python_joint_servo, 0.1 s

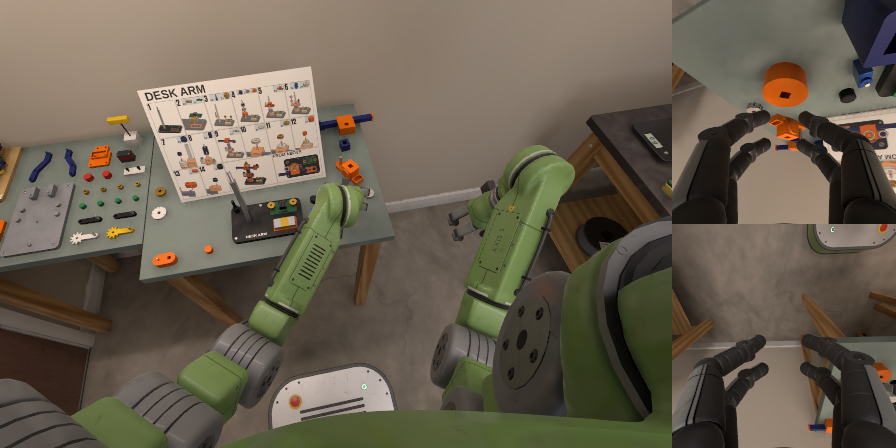R joints 35 -24 51 93 128 145 0, 392 -384 130, 18 -1 -98, 1 100 -1, 39, tips 19 -28 147, 18 28 147, -18 27 147, -18 -27 147. L joints -39 10 13 80 146 76 88, 570 -135 75, 60 -23 -77, 36 93 0, 31, tips 18 23 147, 18 -23 146, -18 -23 147, -18 23 146. Torso joints 755. Base. Camera 97 -14 784, 48 -9 -87, -19 -98 0
right.servo_j([0.604, -0.417, 0.894, 1.627, 2.232, 2.537, 0.004])
right.gripper.move(0.039)
right.move_thumb(0.019, -0.028, 0.147)
right.move_index(0.018, 0.028, 0.147)
right.move_middle(-0.018, 0.027, 0.147)
right.move_ring(-0.018, -0.027, 0.147)
left.servo_j([-0.679, 0.181, 0.226, 1.388, 2.548, 1.334, 1.528])
left.gripper.move(0.031)
left.move_thumb(0.018, 0.023, 0.147)
left.move_index(0.018, -0.023, 0.146)
left.move_middle(-0.018, -0.023, 0.147)
left.move_ring(-0.018, 0.023, 0.146)
torso.move(0.755)
base.move(0.000, 0.000, 0.000)

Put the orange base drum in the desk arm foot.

right.gripper.move(0.040)
right.move_middle(-0.018, 0.027, 0.146)
right.move_ring(-0.018, -0.027, 0.146)
left.servo_j([-0.677, 0.180, 0.224, 1.387, 2.552, 1.329, 1.528])
left.gripper.move(0.059)
left.move_thumb(0.018, 0.039, 0.147)
left.move_index(0.018, -0.039, 0.146)
left.move_middle(-0.018, -0.039, 0.147)
left.move_ring(-0.018, 0.039, 0.146)
